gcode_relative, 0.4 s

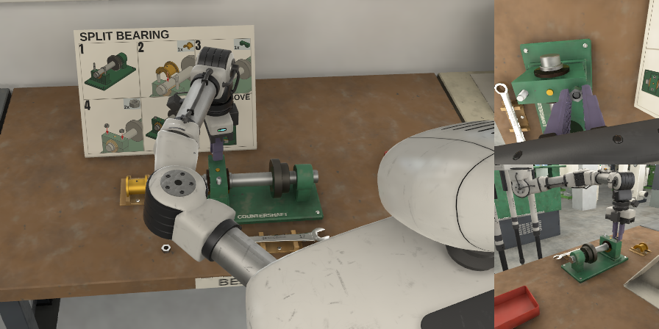R 865 -9 1006, 0 -1 -100, 99 -14 0, 16. Camera -80 343 1908, 67 -30 -68, -39 -92 3

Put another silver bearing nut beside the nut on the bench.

G91 G1 X-0.6 Y1.1 Z11.1 A0.0 B0.0 C0.0 S0.1
